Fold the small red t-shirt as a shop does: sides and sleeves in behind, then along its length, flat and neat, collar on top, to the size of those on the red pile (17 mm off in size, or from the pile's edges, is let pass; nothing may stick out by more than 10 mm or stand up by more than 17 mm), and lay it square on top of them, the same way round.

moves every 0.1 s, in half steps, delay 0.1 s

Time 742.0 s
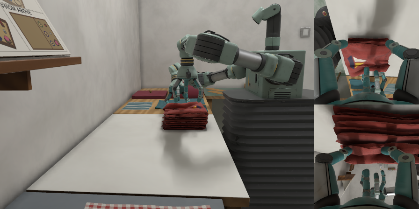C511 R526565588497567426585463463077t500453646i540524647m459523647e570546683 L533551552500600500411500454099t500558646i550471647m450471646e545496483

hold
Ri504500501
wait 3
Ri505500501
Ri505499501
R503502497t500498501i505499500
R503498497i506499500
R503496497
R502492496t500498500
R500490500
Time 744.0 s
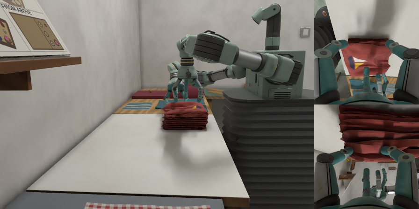C511 R523563589497567426585463463064t500459646i536520646m467519645e569544683 L533551552500600500411500454099t500558646i550471647m450471646e545496483

R487496501t500504500i496498500m503498500
R487498501
R485498500i500500501m500500501
R485498500
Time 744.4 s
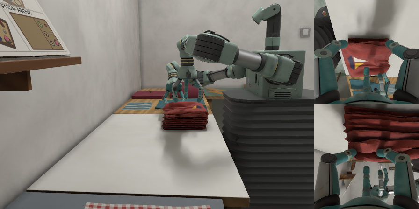C511 R521563590497567426585463463053t500464646i530518645m472516645e569544683 L533551552500600500411500454099t500558646i550471647m450471646e545496483

R485498500
R486498498
R486500496m499501501
R486502496t500500501i500500501
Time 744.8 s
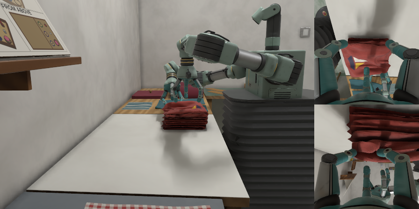C511 R518563590497567426585463463054t500465646i531518646m471516646e567544681 L533551552500600500411500454099t500558646i550471647m450471646e545496483

R489504495i501500500
R492506494
R494510495t500496500i502501500m496502500
R498510495t500489500i510505500m489506500
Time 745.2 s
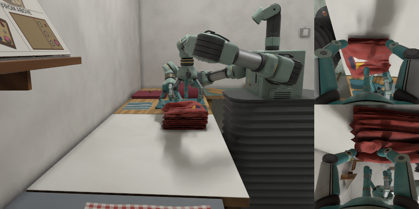C511 R516564589497567426585463463055t500464647i532519646m470517647e566544680 L533551552500600500411500454099t500558646i550471647m450471646e545496483

R499512497t500489500i511506500
R501510498i511506500
R501510498i508504500
R503510497
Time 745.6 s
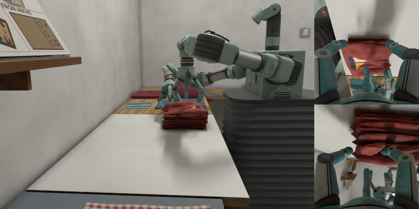C511 R516565589497567426585463463076t500454647i540524646m461523647e566546679 L533551552500600500411500454099t500558646i550471647m450471646e545496483

hold
Ri507501500
hold
Ri509501501
Ri509500501
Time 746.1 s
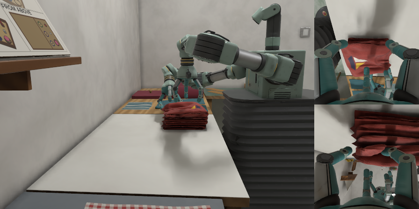C511 R516566589497567426585462463077t500453647i539524646m460523647e566546679 L533551552500600500411500454099t500558646i550471647m450471646e545496483

Ri510500501
hold
Ri511500502
hold
Ri511499502
Ri511499501
Ri512499501
Rt500504500i502497501m504498500
R503498499t500505500i498496501
R502490501501500503500t500505500i497497500m504498500
R503484503t500505500i497496500m504498500
